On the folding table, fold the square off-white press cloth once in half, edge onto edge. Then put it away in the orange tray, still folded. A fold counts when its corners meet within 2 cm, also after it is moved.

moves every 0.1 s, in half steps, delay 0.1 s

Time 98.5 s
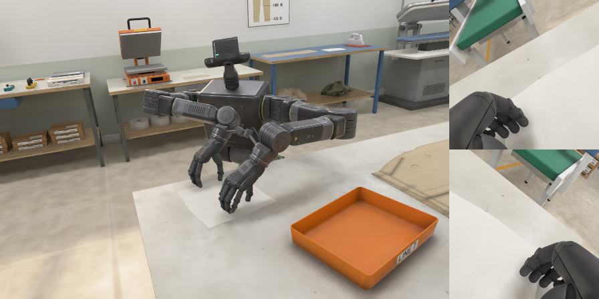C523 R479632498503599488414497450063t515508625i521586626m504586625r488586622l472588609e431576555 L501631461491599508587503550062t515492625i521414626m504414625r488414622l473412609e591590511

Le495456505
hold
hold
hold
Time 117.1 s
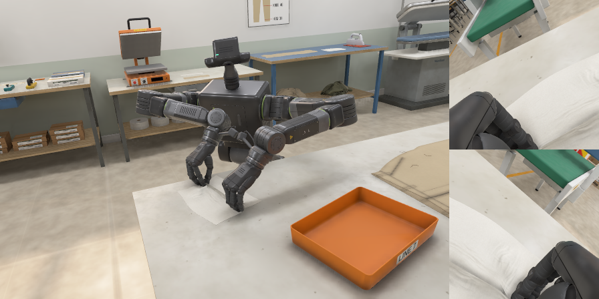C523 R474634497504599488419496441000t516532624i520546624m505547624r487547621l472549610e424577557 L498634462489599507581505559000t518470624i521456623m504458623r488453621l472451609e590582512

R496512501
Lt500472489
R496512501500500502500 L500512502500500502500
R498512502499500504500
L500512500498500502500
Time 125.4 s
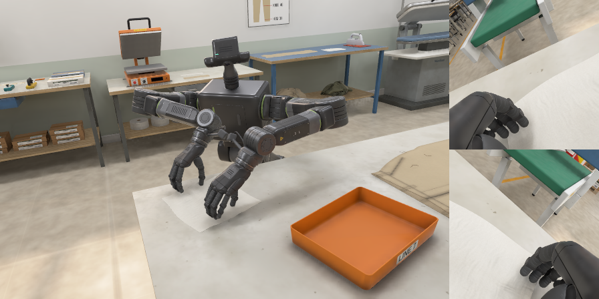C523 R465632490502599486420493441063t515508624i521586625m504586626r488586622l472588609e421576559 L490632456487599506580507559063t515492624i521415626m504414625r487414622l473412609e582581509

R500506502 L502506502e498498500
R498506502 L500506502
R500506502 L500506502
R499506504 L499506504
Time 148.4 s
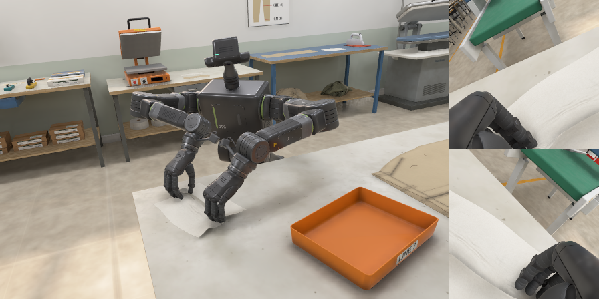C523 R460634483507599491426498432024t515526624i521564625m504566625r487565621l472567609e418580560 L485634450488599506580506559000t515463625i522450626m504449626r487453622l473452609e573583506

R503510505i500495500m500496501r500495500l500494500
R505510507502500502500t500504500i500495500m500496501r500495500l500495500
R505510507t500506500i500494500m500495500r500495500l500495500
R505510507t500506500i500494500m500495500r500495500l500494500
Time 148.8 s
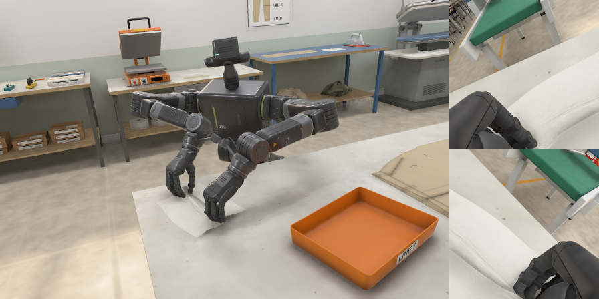C523 R460634484506599490426498433015t515530625i521559626m504561625r487559621l472559609e418580559 L485634450488599506580506559000t515463625i522450626m504449626r487453622l473452609e573583506

R505510507500500500500t500505500i500493500m500496501r500495500l500494500
R503510507t500506499i500493499m500496500r500495500l500494500
R503510507t500506500i500492498m500496500r500495500l500494500
Rt500506500m500496500r500495500
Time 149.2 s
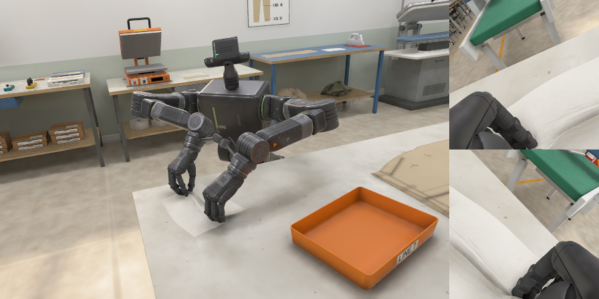C523 R461634484506599490426497432003t515536625i521552626m504555625r487553622l472552610e418579559 L485634450488599506580506559000t515463625i522450626m504449626r487453622l473452609e573583506

Rt500501500i500496499m500496501r500495500
Rt500500499i499497499m500495500
Rt500505499i499496499m500500499
R501512504t501517495i499491497m500499499
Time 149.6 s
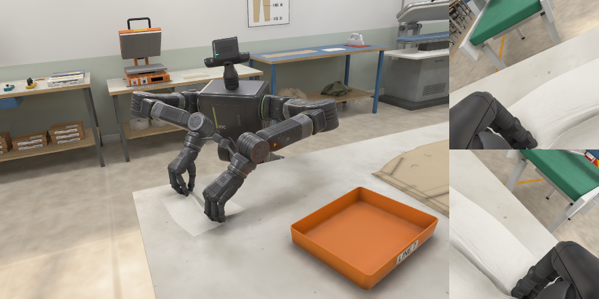C523 R461634484505599490426497433001t515535625i521551626m504551625r487549622l472549609e418579559 L485634450488599507580506559000t515463625i522450626m504449626r487453622l473452609e574583506

Rt502528490i499486494m500496498
Rt504534484i498481491m500493496
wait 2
Rt504532485m501493497
hold
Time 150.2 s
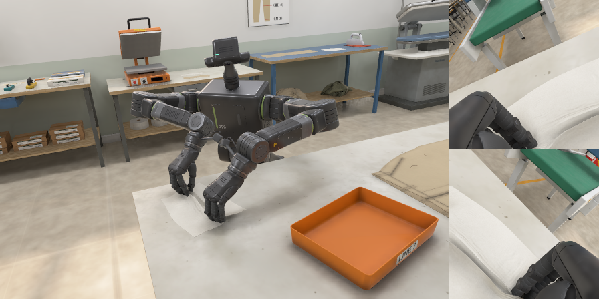C523 R462634485506599490426498432000t515538625i521553626m503552625r487550623l472549609e418579559 L485634450488599506580506559000t515463625i522450626m504449626r487453622l473452609e574583506

R496500501499502504500 L502504502500502500500
R492484500495504505500 L500486500500502502500
R490460500492506507500 L498462500497500505500e507486506
R488438499488508508500 L494438499494500511500e509478508
R487430501485508511500 L491428502491500512500t504471487i498517492m500510495
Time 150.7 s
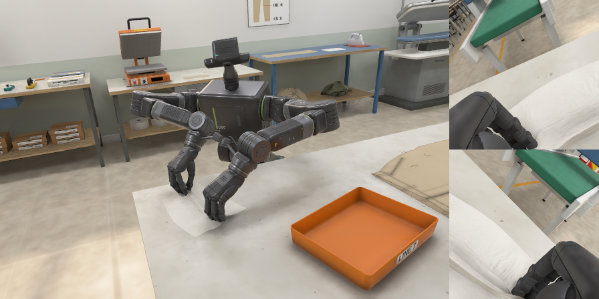C523 R460631484503599487425494434000t515538625i521553626m503552625r487550623l472549609e419577560 L485631449486599506580508559000t515463625i522450626m504449626r487453622l473452609e575582506

R486434497485506513500 L490432498491500514500t502479492i498512495m500507497
R483438492484504517500 L487438493488500518500t502483494i499510496m501506497
R482442490481502520500 L484442488485500523500
R484452490483502523500 L484450490485500523500
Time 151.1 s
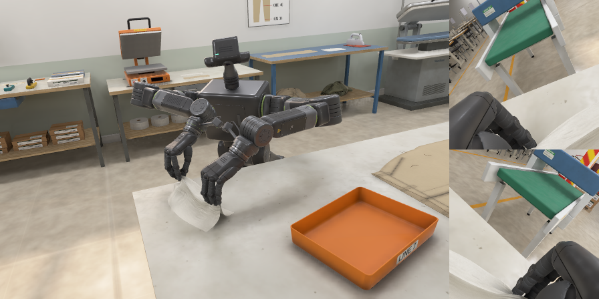C523 R457615482491596475424477440000t515538625i521553626m503552625r487550623l472549609e421568562 L482616447474596497578523558000t514463625i521449626m504449626r487453622l473452609e578579508

R485462493486502519500 L485462493486500519500
R489476496491500512500 L491476496491500512500
R494488501495500505500
L498496502
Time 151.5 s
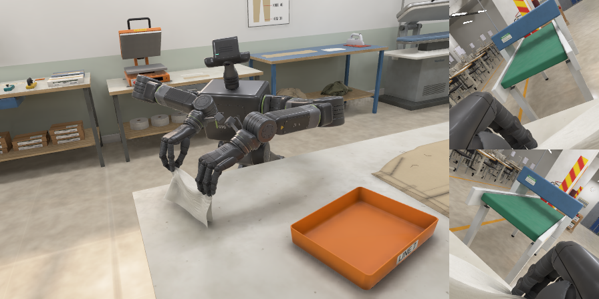C523 R454608480479592467427463443000t515538625i521553626m503553625r487550623l472549609e423565563 L479608445462592490575537555000t514463625i521449626m504449626r487453622l473452609e579580508

hold
hold
hold
hold
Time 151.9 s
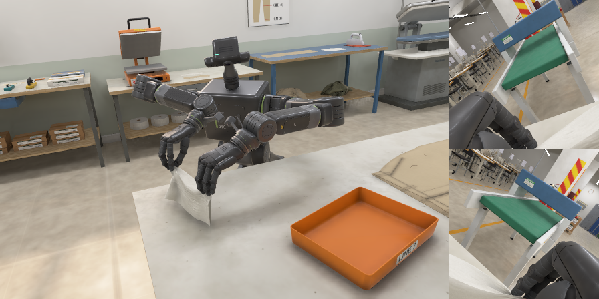C523 R454608480479592466427463443000t515538625i521553626m503553625r487550623l472549609e423565563 L479608445462592490575537555000t514463625i521449626m504449626r487453622l473452609e579580508

R498500502 L499500504
hold
hold
hold
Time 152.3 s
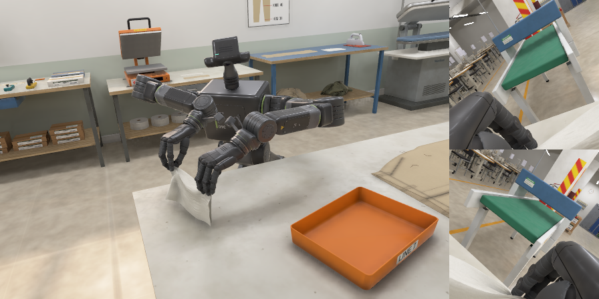C523 R454609480479592466427463443000t515538625i521553626m503553625r487550623l472549609e422565563 L479609445462592490575537555000t514463625i521449626m504449626r487453622l473452609e579580508

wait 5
R499498504
hold
R503502507 L503502507
R517510516 L515510516e523500509
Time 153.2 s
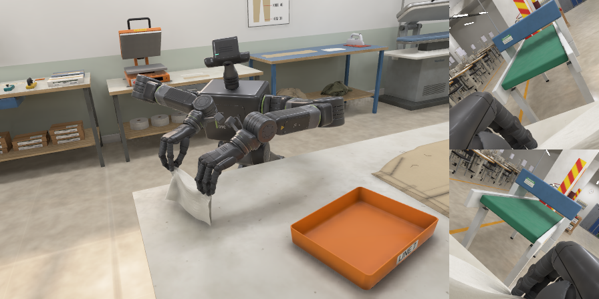C523 R454609480479592466427463443000t515538625i521553626m503553625r487550623l472549609e422565563 L479609445462592490575537555000t514463625i521449626m504449626r487453622l473452609e579580508

R531518525 L531518527e536502512
R544522534 L544520534e553508520
R549524537 L547522537e557512522
R549524539 L547524539e556514524
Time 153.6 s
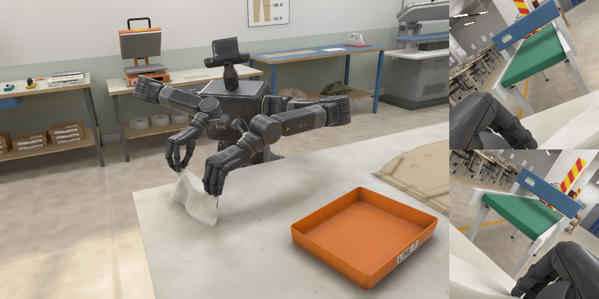C523 R459612484479592466427463443000t515538625i521553626m503553625r487550623l472549609e424565562 L485612449462592490575537555000t514463625i521449626m504449626r487453622l473452609e587581511

R545526538e522518482 L547524539500500500500e550516523
R547526539e519534480 L547524539e550516525
R547528537e521538478 L547528537e549520527
R546532534 L543532536e547518529
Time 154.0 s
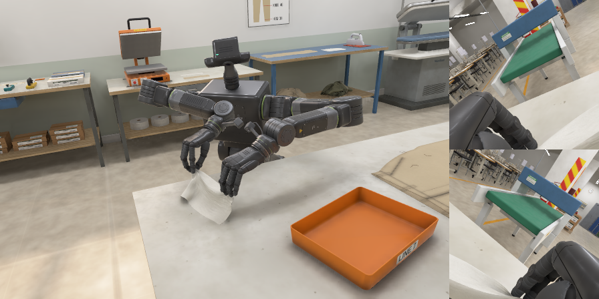C523 R471619493479592466427463443000t515538625i521553626m503553625r487550623l472549609e430571557 L497619458462592489574537555000t514463625i521449626m504449626r487453622l473452609e601584518

R540536533 L542536534
R536538530 L536538530
R529538525 L529540525
R521536517e516540485 L519534518
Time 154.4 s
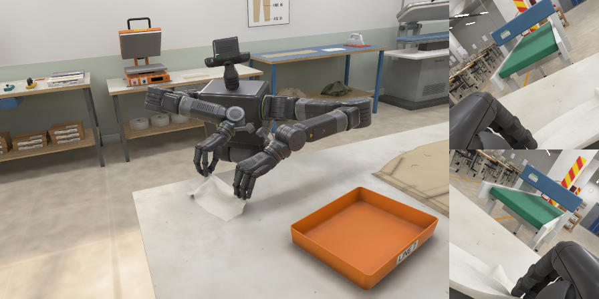C523 R479625498479592466427462443000t515538625i521553626m503553625r487550623l472549609e434574555 L504625463462592489574537555000t514463625i521449626m504449626r487453622l473452609e607587522

R512526511e505546487 L510526512
R503512507e502530492 L505512507
R499502504
hold
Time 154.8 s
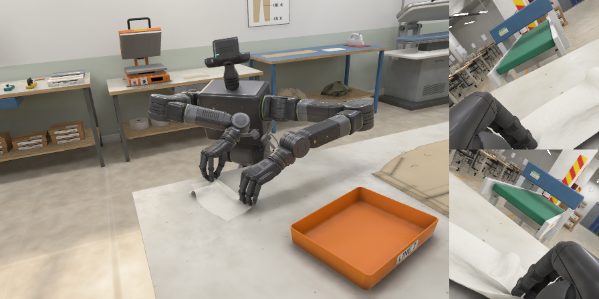C523 R482631501479592466427463443000t515538625i521553626m503553625r487550623l472549609e436581553 L507632466462592490575537555000t514464625i521449626m504449626r487453622l473452609e610590524

hold
L498498502
hold
hold
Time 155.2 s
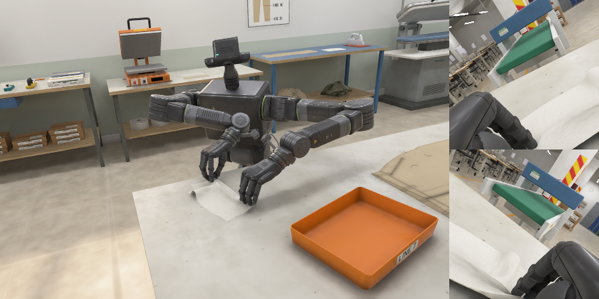C523 R482631501479592466427463443000t515538625i521553626m503553625r487550623l472549609e436581553 L507632466462592490575537555000t514464625i521449626m504449626r487453622l473452609e610590524

L498496502
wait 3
R497496512 L499498514
R496496520 L501498525
R496496526 L502498529
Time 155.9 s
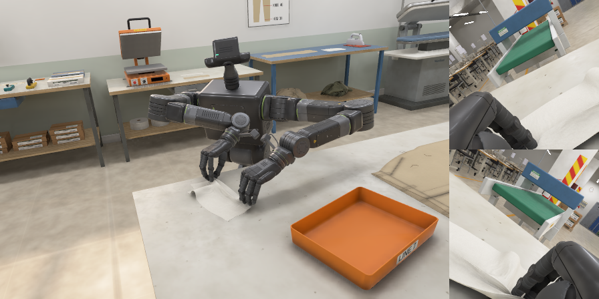C523 R482631502479592466427463443000t515538625i521553626m503553625r487550623l472549609e436581553 L507632467462592490575537555000t514463625i521449626m504449626r487453622l473452609e610590524

R497498524 L500496529
R497498522 L500498527
R496498520 L501498523
R497498514 L501498515
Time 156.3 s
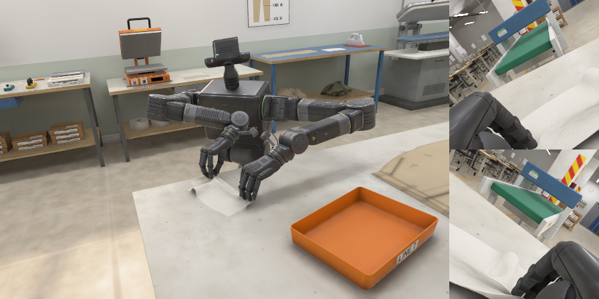C523 R481631506479592466427463443000t515538625i521553626m503553625r487550623l472549609e434581553 L508631472462592489575537555000t514463625i521449626m504449626r487453622l473452609e613591527

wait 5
L499496504
hold
hold
L499498504
hold
Ri498481491l500501500
Rt502520491i499491496m501500498r500505500l499506501
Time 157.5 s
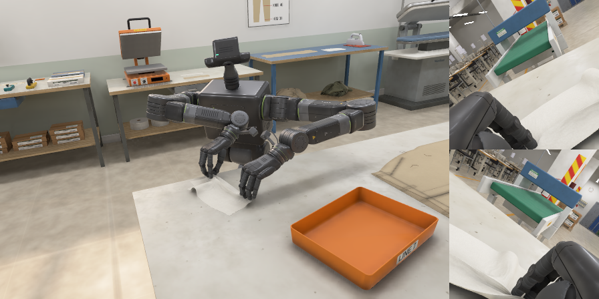C523 R481631507479592466427463443000t515538625i521553626m503553625r487550623l472549609e434581553 L508631473462592490575537555000t514463625i521449626m504449626r487453622l473452609e614591528

Rt501496498i500510500m501514500r500516500l498519502
Rt500479500i499519500m501519501r500525500l500526500
Rt500474501i499521500m500522501r500519500
Rt499481501i500516499m500513500r501508499l502509499
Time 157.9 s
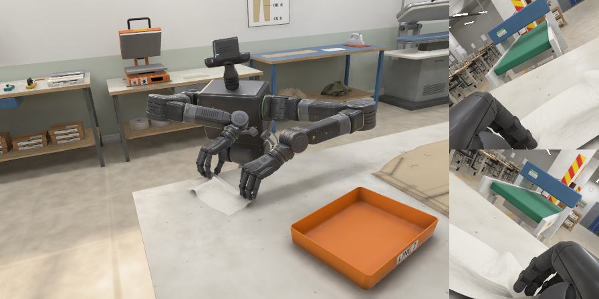C523 R481631507479592466427463443033t515523625i521570626m504572626r487572623l471573610e434581553 L508631473462592490575537555000t514463625i521449626m504449626r487453622l473452609e614591528

Ri500508499r501506499l501507499
Rt500499500
hold
hold
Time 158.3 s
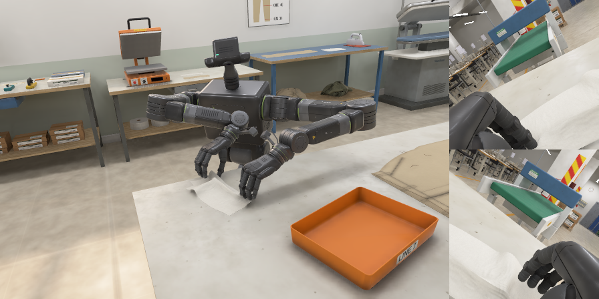C523 R481631507479592466427463443047t515516625i521577625m504578625r488578622l472580609e434581553 L508631473462592490575537555000t514463625i521449626m504449626r487453622l473452609e614591528

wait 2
R499496504
R499484504
R500468502500498500500
R494454501502494498500
R488448499505488495500
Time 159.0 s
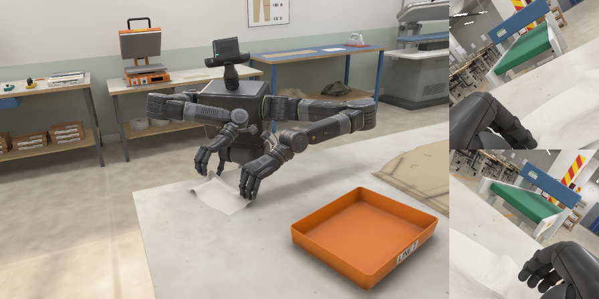C523 R481627507480592466427463442047t515516625i521577625m504578625r488578622l472580609e433578554 L508631473462592490575537555000t514463625i521449626m504449626r487453622l473452609e614591528

R480454498508482491500e457456528
R476464497510476490500e452452535
R474470496512474490500e443458539
R474474496513472488500e441478536
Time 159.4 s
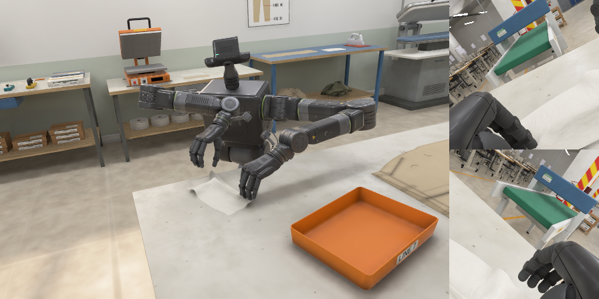C523 R478619506488594469433470432047t515516625i521578625m504578625r488578622l472580609e425571559 L508631473462592490575537555000t514463625i521449626m504449626r487453622l473452609e613591528

R476478497513472488500
R476480497510474490500
R478484497510476492500
R484486499508482491500
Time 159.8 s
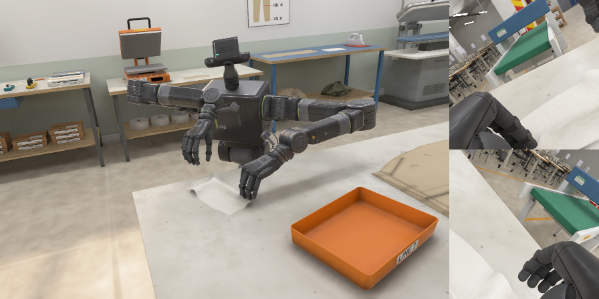C523 R473615505500597477446481418047t515516625i521578625m504578625r488578622l472580609e413568566 L508631473462592490575537555000t514463625i521449626m504449626r487453622l473452609e614591528

R490490500505490495500
R496496501
hold
hold
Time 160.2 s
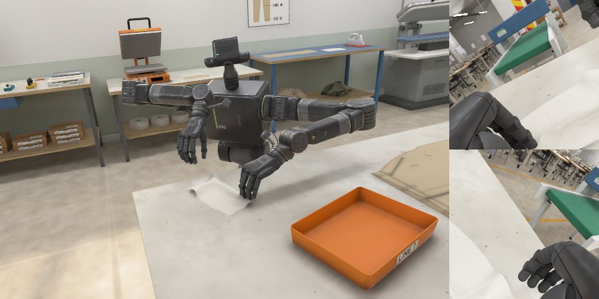C523 R471614505506598482453487413047t515516625i521578625m504578625r488578622l472580609e408569569 L508631473462592490575537555000t514463625i521449626m504449626r487453622l473452609e614591528

R486510489496510501500
R471522475493518503500
R461532463493524505500
R459534461492526507500
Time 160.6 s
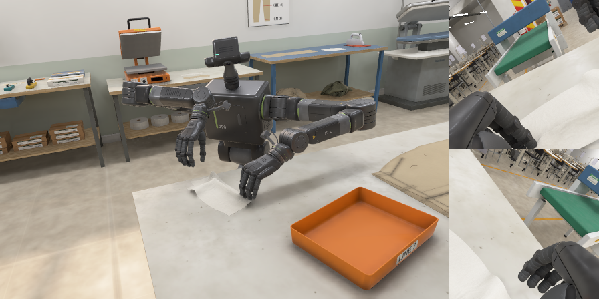C523 R469616502504598479448484416047t515516625i521578625m504578625r488578622l472580609e409571568 L508631473462592490575537555000t514463625i521449626m504449626r487453622l473452609e614591528

R459538461492526507500
R463542463493524505500
R469544473495518505500
R481544486495512503500
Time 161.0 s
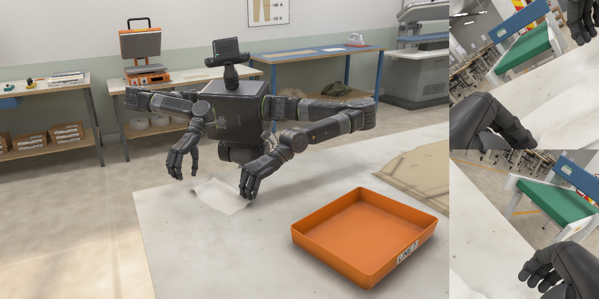C523 R459626492495597474433478429047t515516625i521578625m504578625r488578622l472580609e412576564 L508631473462592490575537555000t514463625i521449626m504449626r487453622l473452609e614591528

R491538496
R498530502
hold
R499508504
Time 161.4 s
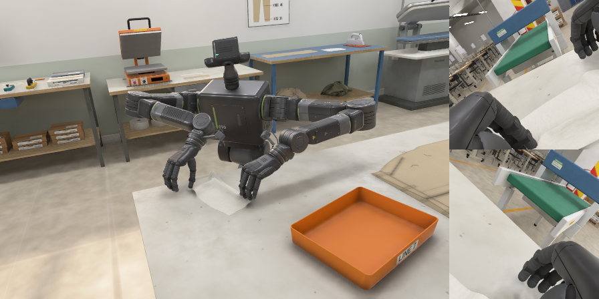C523 R458632490493596473431476432046t515516624i521578625m504578625r488578622l472580609e412579563 L508631473462592490575537555000t514463625i521449626m504449626r487453622l473452609e614591528

R494508507
R489506514t500498500
R486506519t499497500
R485506521
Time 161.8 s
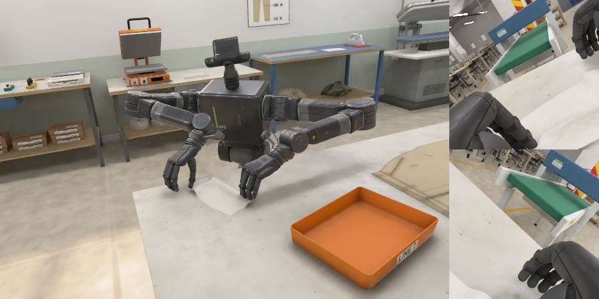C523 R457632492493596473431476432044t517518624i521578625m504578625r488578622l472580609e411579563 L508631473462592490575537555000t514463625i521449626m504449626r487453622l473452609e613591528

R487506522t497495500
R487504522t496494500
R488504520t495493500
R490504518t495493501
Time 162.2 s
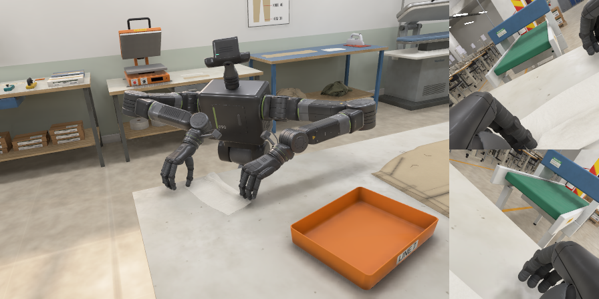C523 R455633495493596473430476432044t518519624i521578625m504578625r488578622l472580609e408579565 L508631473462592490575537555000t514463625i521449626m504449626r487453622l473452609e614591528

R491504512t494493501
hold
R499506506
Rt494494500
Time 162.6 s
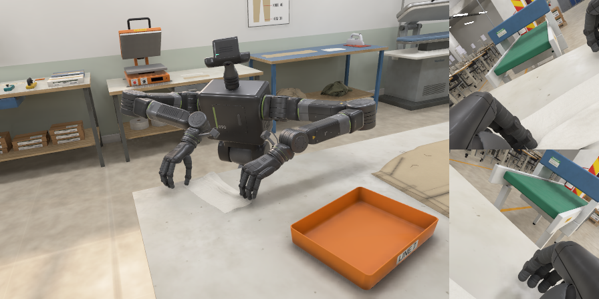C523 R454632497493596473430476433046t516517624i521578625m504578625r488578622l472580609e406579567 L508631473462592490575537555000t514463625i521449626m504449626r487453622l473452609e614591528

Rt494494500
hold
R500508510t494493500
R503508515
R506506518
R506506518
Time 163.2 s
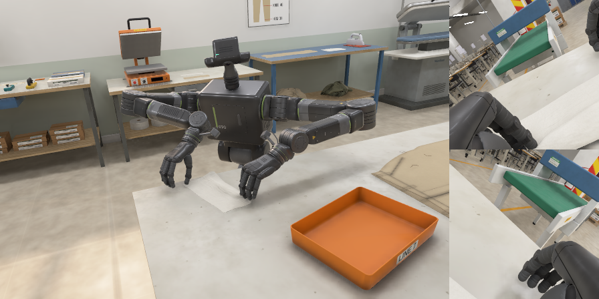C523 R454632498493596473430476433045t514517624i521578625m504578625r488578622l472580609e406579567 L508631473462592490575537555000t514464625i521449626m504449626r487453622l473452609e614591528

R506506518t496492500
R507506516
Rt497491500
hold
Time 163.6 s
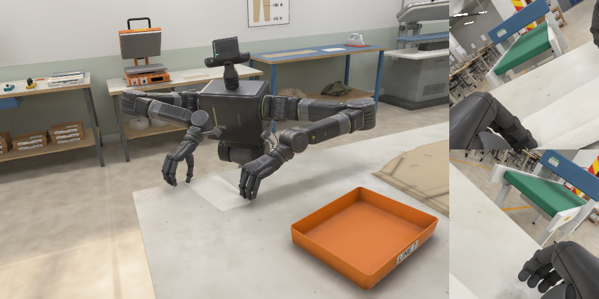C523 R455632500493596473430476433045t513517624i521578625m504578625r488578622l472580609e407578567 L508631473462592490575537555000t514464625i521449626m504449626r487453622l473452609e614591528

R501508506t498491500
hold
Rt499491501
R501506504t499490501
R504506501t500490501
R507508495
R510508492t501490500
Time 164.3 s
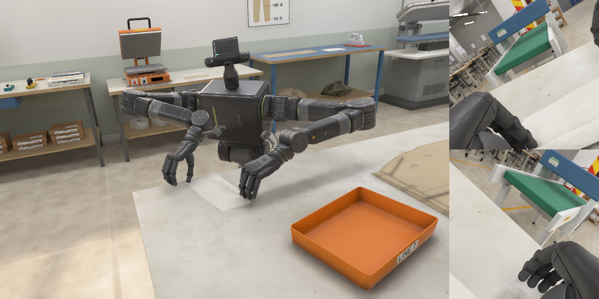C523 R455632500493596473430476433046t513516625i521578625m504578625r488578622l472580609e407578566 L508631474462592490575537555000t514464625i521449626m504449626r487453622l473452609e614591528

R510508492
R508510491t504492500
R508510491
R507510495t505495501
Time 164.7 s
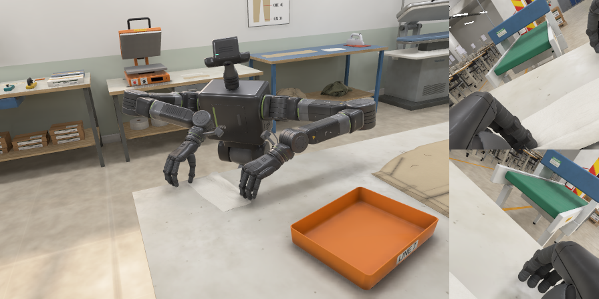C523 R457632498493596473430476432050t511513624i521578625m504578625r488578622l472580609e409578565 L508631474462592490575537555000t514464625i521449626m504449626r487453622l473452609e614591528

Rt506496501
Rt507497501
Rt507498501
hold
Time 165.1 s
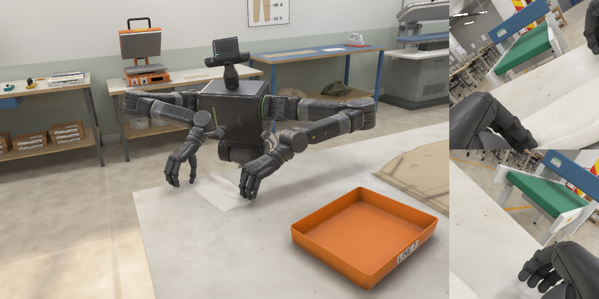C523 R458632498493596473431476432050t513513624i521578625m504578625r488578622l472580609e409578565 L508631474462592490575537555000t514464625i521449626m504449626r487453622l473452609e613591528

Rt505498500
Rt504498500
Rt504499500
R503508505
R506506510t502499500
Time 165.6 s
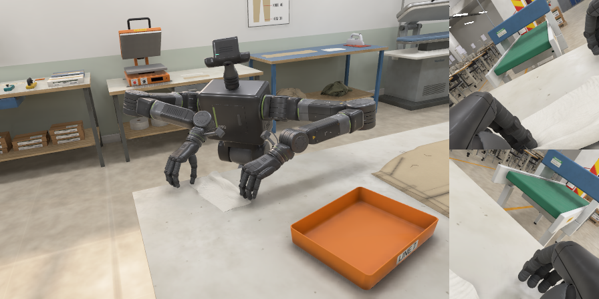C523 R458632498493596473431476432048t517514624i521578625m504578625r488578622l472580609e410579565 L508631473462592490575537555000t514464625i521449626m504449626r487453622l473452609e614591528

R510506510
R510504510t500497501
R510502512
R510502512t499494501
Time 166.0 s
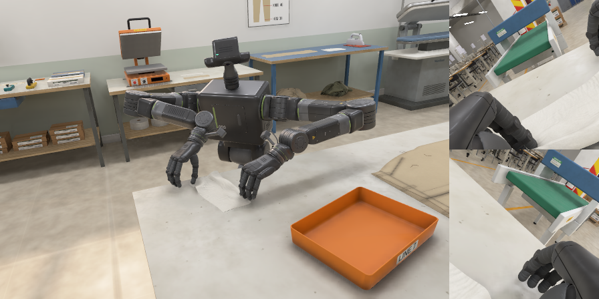C523 R459633499493596473430476432044t518519624i521578625m504578625r488578622l472580609e410579564 L508631473462592490575537555000t514464625i521449626m504449626r487453622l473452609e614591528

Rt498492501
Rt497492500
Rt497491500
Rt496491500
hold
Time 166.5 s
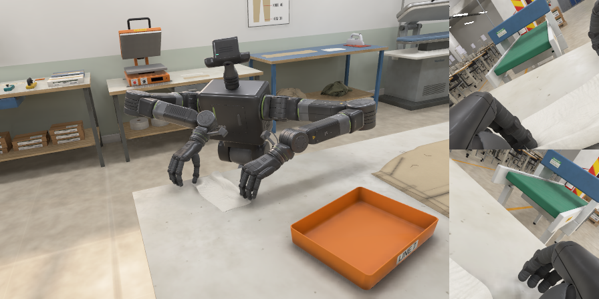C523 R460632500493596473430476432045t517517624i521578625m504578625r488578622l472580609e411578564 L508631473462592490575537555000t514464625i521449626m504449626r487453622l473452609e614591528

R501498504t496492500
R501482504t496492500
R501464504
R507446508500498498500t499500500
R513444517503498497500t501505500
